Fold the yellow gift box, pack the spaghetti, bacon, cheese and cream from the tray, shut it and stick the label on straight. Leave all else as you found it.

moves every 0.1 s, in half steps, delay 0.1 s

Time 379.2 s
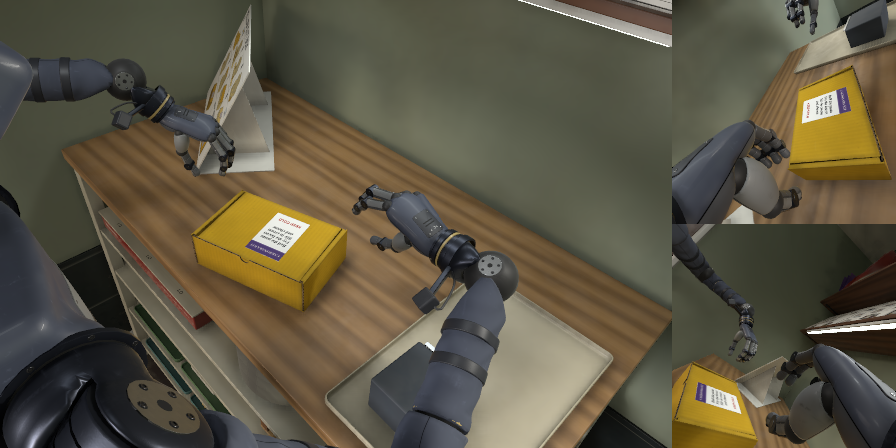C541 R516641412447562558459421546043t515518624i524576626m506576626r490541566l479539559e519655309 L440653466514599500401514504038t515480624i521426625m504426625r488426622l473424609e336599443

R479500520500494500500 L466500504500494500500 B502500489
R480498518500494500500 L469498503500494500500 B502500491
R483498515500496500500 L473500502 B501500492
R487500512500496500500 L480500503500496500500 B501500494
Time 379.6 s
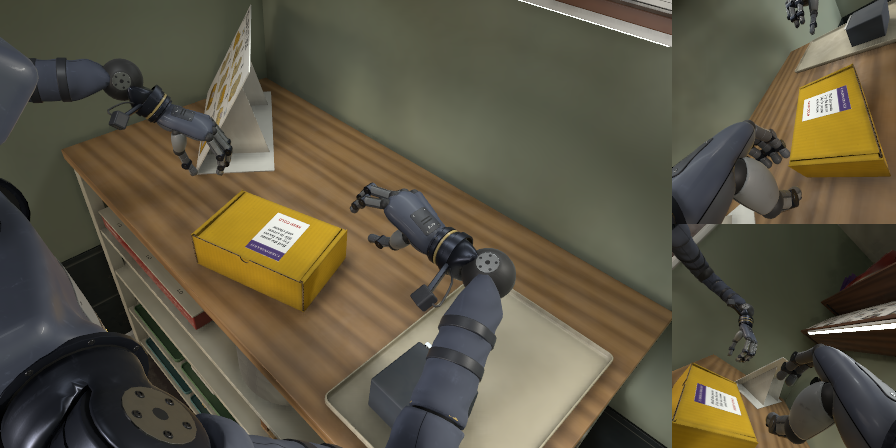C541 R515640413447562558458421546043t515518624i524576626m506576626r490541566l479539559e519654311 L439653466514599500401514503038t515480624i521426625m504426625r488426622l473424609e335599441

R490500509 L484500502
R492500510500498500500 L488500502500498500500
R494500509 L491500501497498501500
R496500505500498500500 L493500501
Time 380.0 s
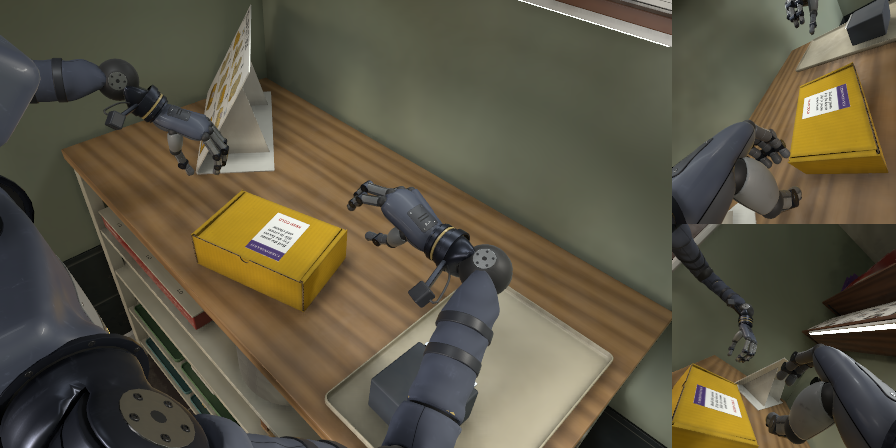C541 R514641414446562557458421545043t515518624i524576626m506576626r490541566l479539559e518654312 L437653466514599500401514502038t515480624i521426625m504426625r488426622l473424609e333599440

R497500503 L495500502500498500500
hold
hold
L486502507500496500500t500502500i500499500m500498500r500498500l500499500
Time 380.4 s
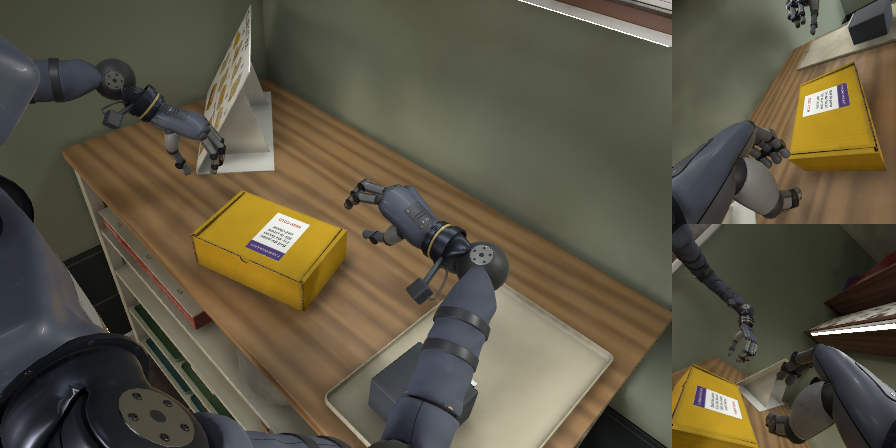C541 R513641415446562557457421545043t515518624i524576626m506576626r490541566l479539559e518654313 L436653467514599500401514501038t515480624i521426625m504426625r488426622l473424609e333599440

R500500500 L473506519501492498500t500504500i500496500m500496500r500496500l500496500
L461508527501490498500
L455510531501488498500t500504500i500496500m500497500r500497500l500497500
L453514537501486498500t500504500i500497500m500497500r500497500l500497500
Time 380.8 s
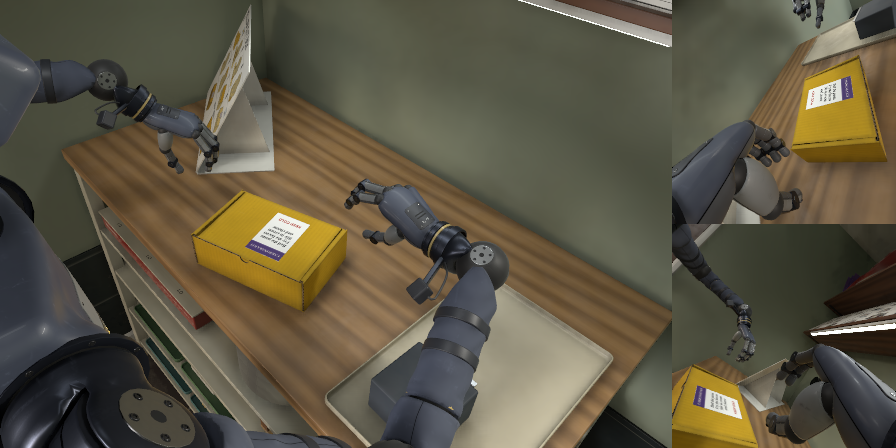C541 R513641415446562557458421545043t515518624i524576626m506576626r490541566l479539559e518654313 L430654470514599501401514496045t515483624i521423625m504423625r488423622l472420609e329599437

L449518542501484498500t500504500i500497500m500497500r500497500l500497500
L445520545499484497500t500504500i500496500m500496500r500495500l500496500
L445520547501484498500t500503500l500497500
L448522548501484498500t500504500i500496500m500496500r500496500l500496500
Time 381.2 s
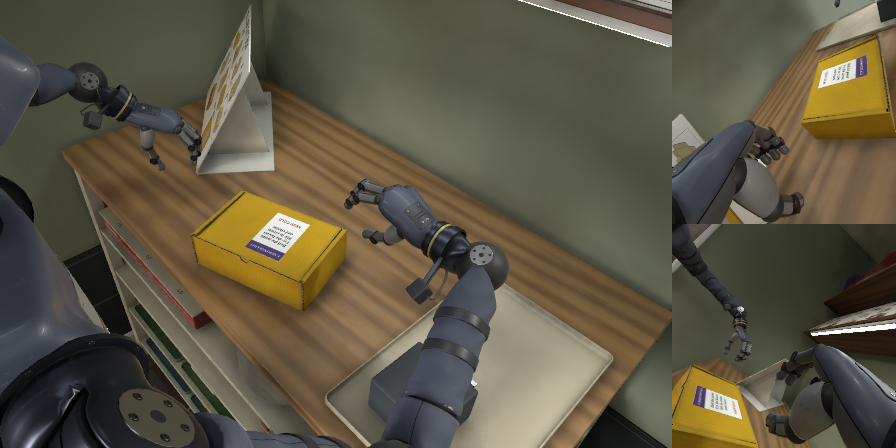C541 R513641415446562557458421545043t515518624i524576626m506576626r490541566l479539559e518654313 L419658479516599503403516485053t515487624i521419625m504419625r488419622l472416609e325598432

L455522549501484498500i500497500r500497500
L462522547500484500500t500503500i500497500m500497500l500498500
L466522547500484500500
L476524549500486500500
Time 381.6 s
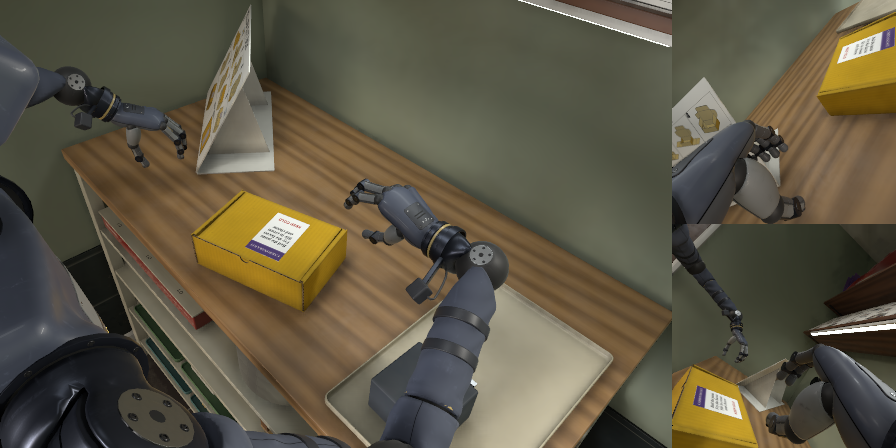C541 R513641415446562557458421545043t515518624i524576626m506576626r490541566l479539559e518654313 L409662490517598505405517473061t515491624i521415625m504415625r488414622l472412609e323598431

L484526550500488500500
L490530556502488501500
L494536564502488501500
L500536565500488500500
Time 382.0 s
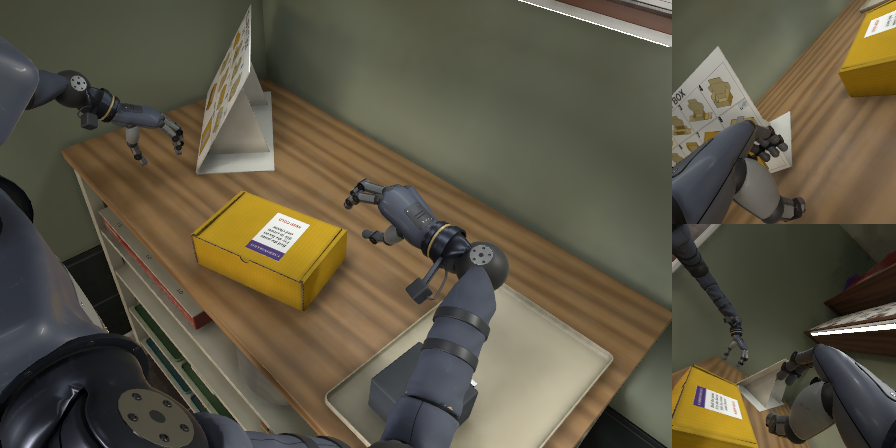C541 R513641415446562557458421545043t515518624i524576626m506576626r490541566l479539559e518654313 L405668501516598506408517464062t515492624i521414625m504414625r488414622l472412609e327599435

L501534561500490500500
L503528551502492501500
L506520539502494501500
L512512524
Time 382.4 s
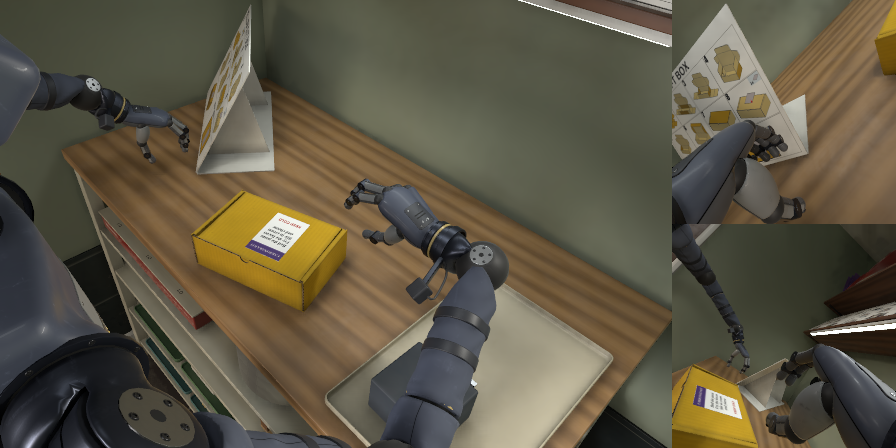C541 R513641416446562557458421545043t515518624i524576626m506576626r490541566l479539559e518654313 L405676515516598507411517457062t515492624i521414625m504414625r488414622l472412609e336601442

L514506512
L517502505
L523502501
L527502498
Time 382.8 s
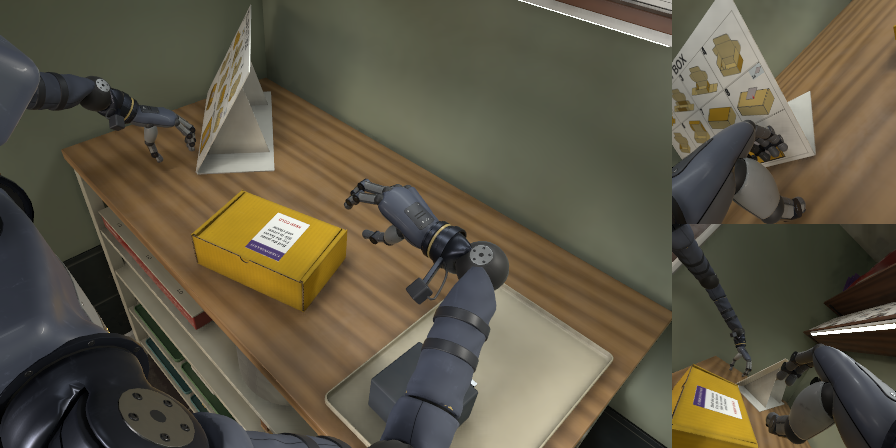C541 R513641415446562557458421545043t515518624i524576626m506576626r490541566l479539559e518654313 L408678518516598508412517456062t515492624i521414625m504414625r488414622l472412609e341602445

L525500497
L516500498
L507500499
hold
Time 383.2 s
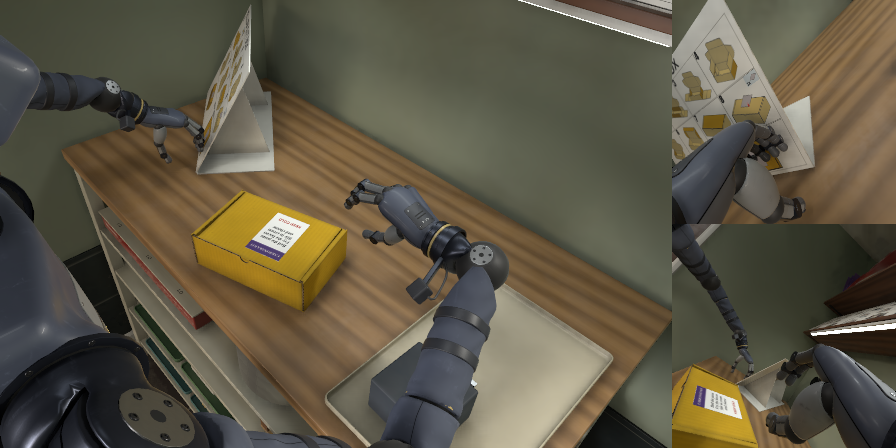C541 R513641415446562557458421545043t515518624i524576626m506576626r490541566l479539559e518654313 L413678518516598508412518456062t515492624i521414625m504414625r488414622l472412609e343602447

hold
hold
L504500500
L508500501
L513500501500498500500
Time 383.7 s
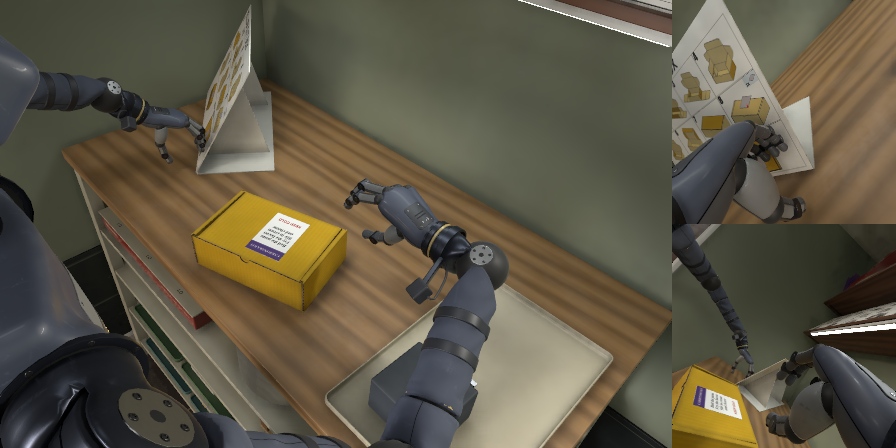C541 R513641415446562557458421545043t515518624i524576626m506576626r490541566l479539559e518654313 L414678518516598508412518456062t515492624i521414625m504414625r488414622l472412609e343602447

L513500501
L513500501
L513500501e509494506
L513500499500498500500
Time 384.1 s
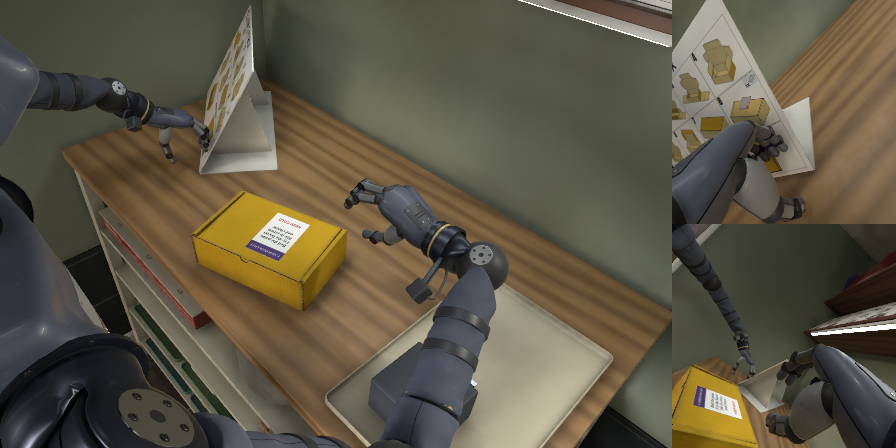C541 R513641415446562557458421545043t515518624i524576626m506576626r490541566l479539559e518654313 L416678518516598508412518455062t515492624i521415625m504414625r488414622l472412609e344602448

L513500499
L512500498501498498500
L511498500501496498500
L511500500
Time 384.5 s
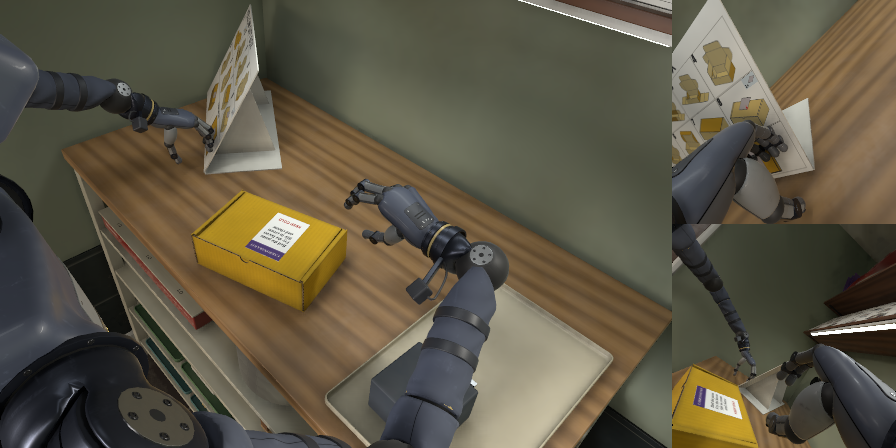C541 R513641415446562557458421545043t515518624i524576626m506576626r490541566l479539559e518653313 L419678518516598509413518454062t515492624i521415625m504414625r488414622l472412609e346602448

L512500498500498500500i501498500
L512500498
L513500501500498500500
L513500501500496500500
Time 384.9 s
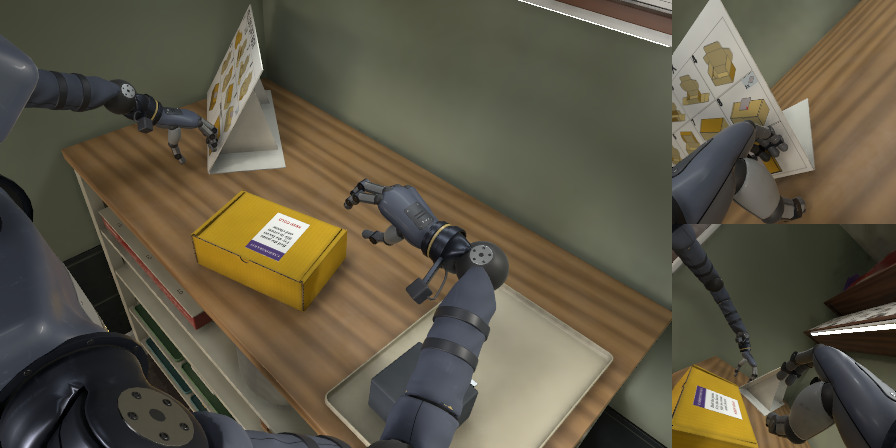C541 R513641415446562557458421545043t515518624i524576626m506576626r490541566l479539559e518653313 L421678518516598509414519452062t515492624i521415625m504414625r488414622l472412609e347602449

L513500501
L513500499501498498500i500499500
L513500501i499499500
L511500500500498500500
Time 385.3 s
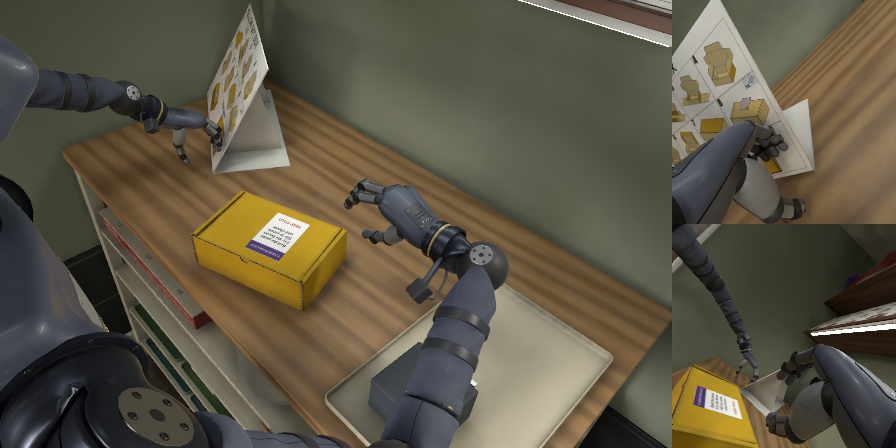C541 R513641415446562557458421545043t515518624i524576626m506576626r490541566l479539559e518653313 L424678518517598510415519450062t515492624i522414625m504414625r488414622l472412609e348601450

L511500500502496501500
L513500501
L513500501500498500500
L513500501
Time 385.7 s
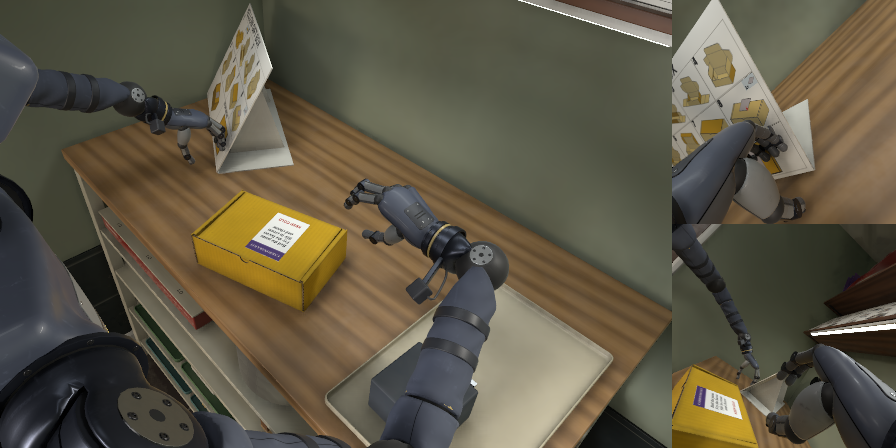C541 R513641415446562557458421545043t515518624i524576626m506576626r490541566l479539559e518653313 L427678519517598511416520449062t515492624i521414625m504414625r488414622l472412609e349601450

L511500500500498500500
L510500502i501499500
L510502502501498498500
L512502503501496498500
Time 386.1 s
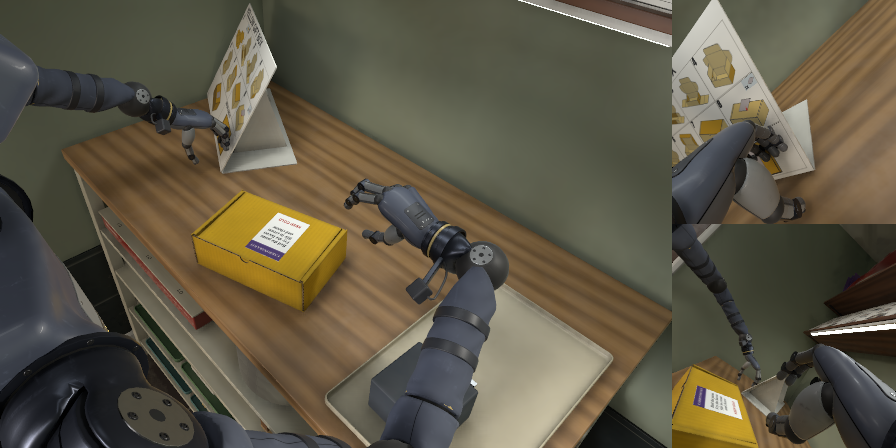C541 R513641415446562557458421545043t515518624i524576626m506576626r490541566l479539559e518653313 L429678519517598511417520448062t515492624i521414625m504414625r488414622l472412609e351601451

L513502501
L513500501500498500500
L510500502
L510500502500498500500
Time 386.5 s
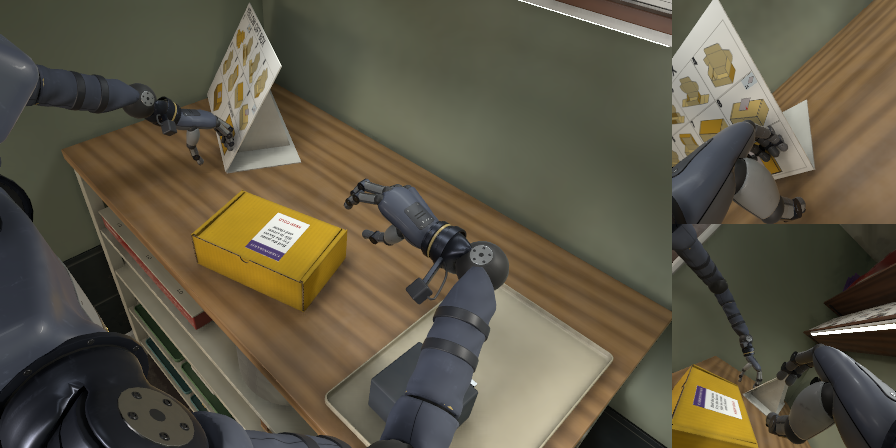C541 R513641415446562557458421545043t515518624i524576626m506576626r490541566l479539559e518653313 L431678519517598511418520446062t515492624i521414625m504414625r488414622l472412609e353601452

L513502501
L513502501500498500500
L513502501502496501500
L513500501
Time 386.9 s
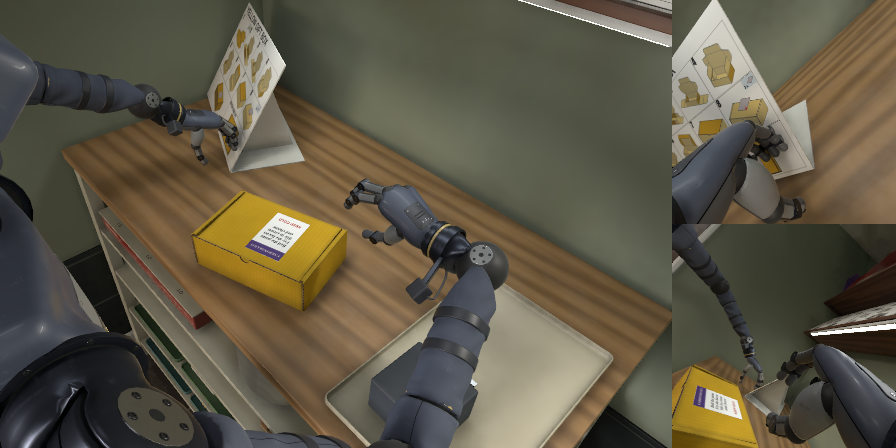C541 R513641415446562557458421545043t515518624i524576626m506576626r490541566l479539559e518653313 L434679520517598512419521445062t515492624i521414625m504414625r488414622l472412609e355600453

L511500500500498500500
L510500502
L512498503501498498500i499499499
L512498503501496498500
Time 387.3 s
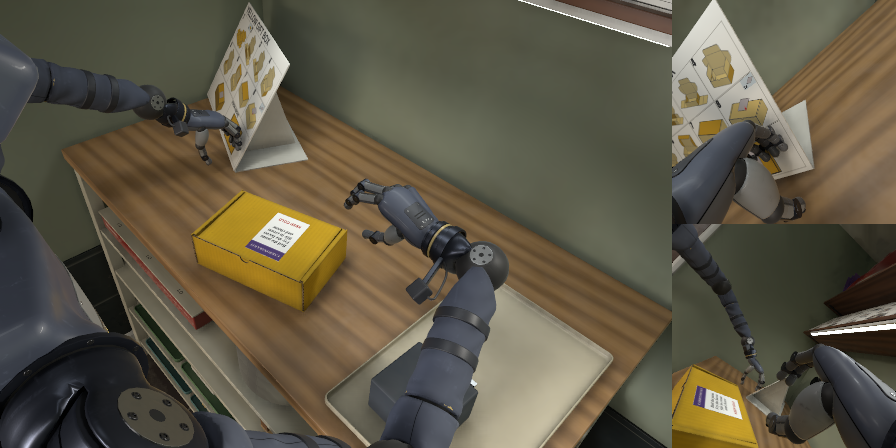C541 R513641415446562557458421545043t515518624i524576626m506576626r490541566l479539559e518653313 L436679520517598512420521444062t515492624i521414625m504414625r488414622l472412609e357599454

L513500501
L513500501500498500500i500498500
L510500502
L510500502500498500500i501499501e507502503
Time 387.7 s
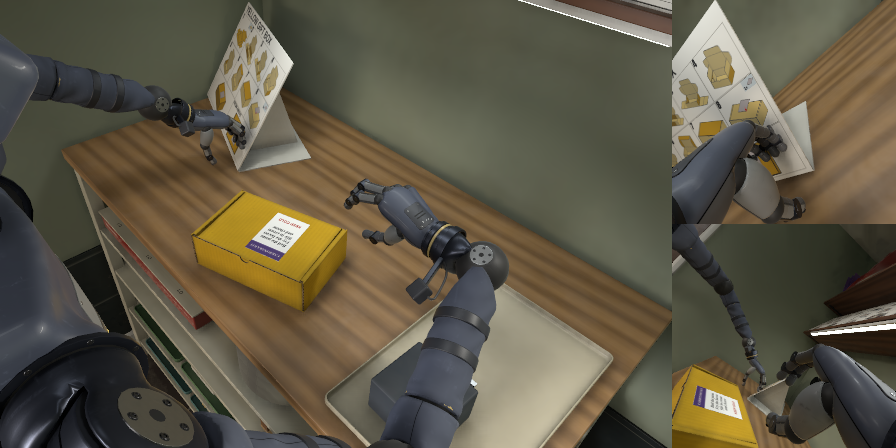C541 R513641415446562557458421545043t515518624i524576626m506576626r490541566l479539559e518653313 L439678520517598513422522442063t515492624i520414625m504414625r488414622l472412609e359598454

L512500503e507502503
L513500501500498500500e511498504
L513500501502496501500e512492503
L513502501e512496503
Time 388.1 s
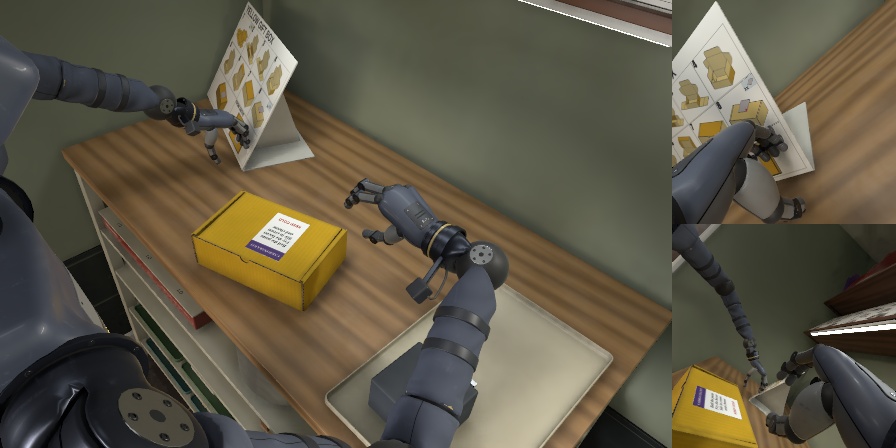C541 R513641415446562557457421545043t515518624i524576626m506576626r490541566l479539559e518654313 L441678521517598513423522441062t515492624i521414625m504414625r488414622l472412609e361598455

L512502503500498500500e512498503
L511500504
L512500503501498498500
L510500502
